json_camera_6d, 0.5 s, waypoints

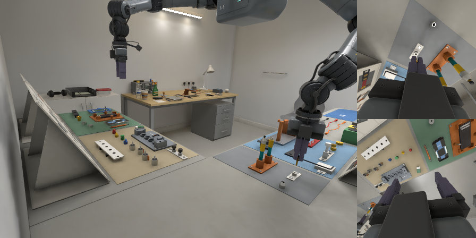R -279 -212 956, -4 96 28, -40 -27 87, 94. L 395 121 646, -4 96 28, -86 -18 48, 5. Base. Camera 360, 4 -96 -28
{"right": {"position": [-0.279, -0.212, 0.956], "rotation": [-0.914, 0.076, -0.399, -0.404, -0.270, 0.874], "gripper": 0.094}, "left": {"position": [0.395, 0.121, 0.646], "rotation": [-0.511, 0.216, -0.832, -0.859, -0.177, 0.481], "gripper": 0.005}, "base": [0.000, 0.000, 0.000]}

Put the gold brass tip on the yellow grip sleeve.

{"right": {"position": [-0.279, -0.212, 0.956], "rotation": [-0.914, 0.076, -0.399, -0.404, -0.270, 0.874], "gripper": 0.094}, "left": {"position": [0.381, 0.066, 0.656], "rotation": [-0.510, 0.216, -0.832, -0.859, -0.177, 0.481], "gripper": 0.000}, "base": [0.000, 0.000, 0.000]}
